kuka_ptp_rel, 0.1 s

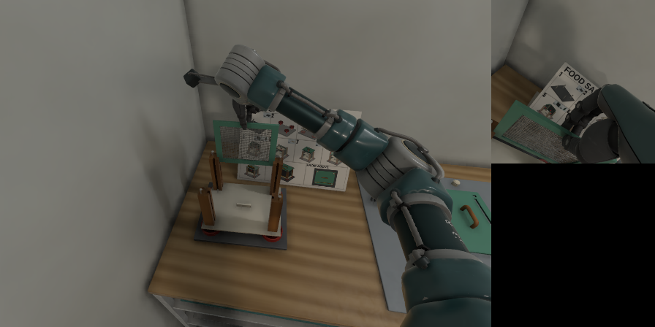R joints 74 26 -62 92 37 -98 65, 648 -71 346, 4 -3 -100, 96 -28 5, 1, tips 14 38 124, 24 53 125, 6 54 125, -10 43 56, -22 42 50. Torso joints 851. Base. Head -7 46. Camera 135 -13 724, 69 -8 -72, -12 -99 0

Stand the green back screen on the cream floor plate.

PTP_REL {A1 -0.63, A2 0.08, A3 -0.20, A4 0.05, A5 -0.46, A6 0.50, A7 0.21}
GRIP(0.5)
